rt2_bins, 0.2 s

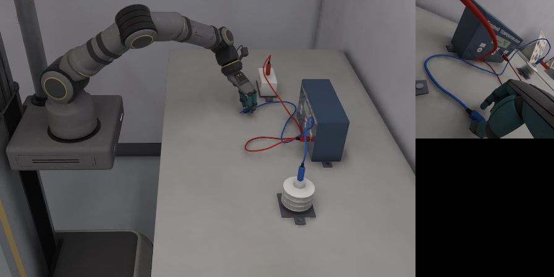R 568 85 19, 12 7 -99, 50 -87 0, 14, tips 13 21 104, 13 58 105, 6 36 62. Base. Camera 400 -1122 791, 3 80 -59, 100 -3 1

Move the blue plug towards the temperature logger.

0 128 128 126 128 128 128 224 128 129 128 128 127 128 128 128 128 128 128 128
